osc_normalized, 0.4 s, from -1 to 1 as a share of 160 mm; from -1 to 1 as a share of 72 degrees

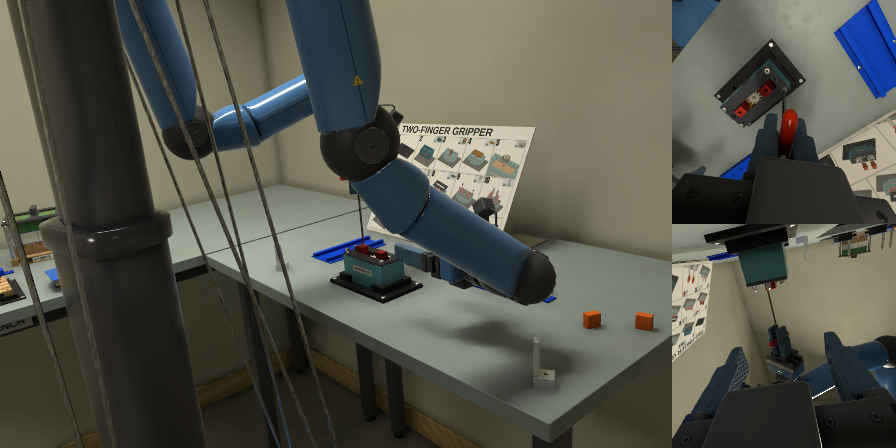R 355 -135 921, 22 98 0, -98 22 0, 80. L 431 70 994, 0 0 -100, 88 47 0, 16. Base. Camera -410 -699 1238, 68 68 -27, 68 -72 -10

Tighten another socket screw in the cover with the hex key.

[0.000, 0.000, 0.000, 0.000, 0.000, 0.000, -0.71, 0.002, 0.004, -0.013, 0.001, -0.001, -0.054, 0.81, 0.000, 0.000, 0.000]
